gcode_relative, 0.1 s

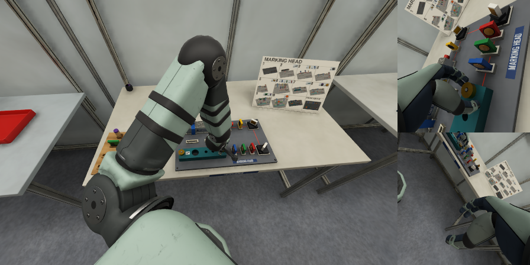R 322 -485 182, 0 0 -100, 57 82 0, 51, tips 12 8 104, 20 71 105, 5 71 105, -8 34 56. L 467 197 58, 0 -1 -100, -98 -21 1, 42, tips 13 -12 104, 20 -66 105, 5 -67 105, -8 -34 55. Base. Head 40 52. Camera 112 47 654, 47 40 -78, 64 -76 0

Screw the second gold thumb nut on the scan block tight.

T1 G91 G1 X0.0 Y0.0 Z0.0 A0.0 B0.0 C0.0 S51.1
T2 G91 G1 X0.4 Y-0.2 Z0.3 A0.3 B-0.1 C10.2 S42.2
